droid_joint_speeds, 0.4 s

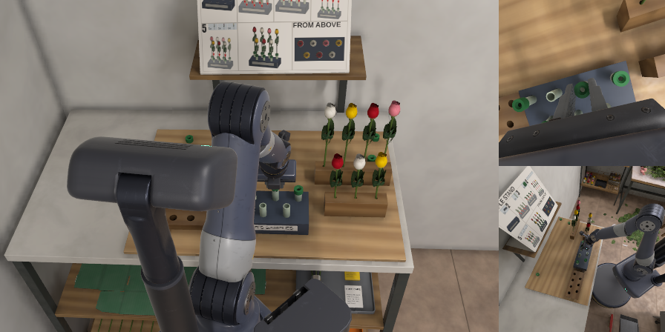R joints 60 32 108 17 19 -30, 302 -369 924, 27 -26 -93, -71 -71 0, 24. Torso joints 529. Base. Camera -423 293 2014, 54 -43 -72, -66 -75 -5

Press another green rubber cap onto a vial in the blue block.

[0.01, 0.04, 0.01, 0.05, -0.04, -0.05, 1.00, 0.000, 0.000, 0.000, 0.000]
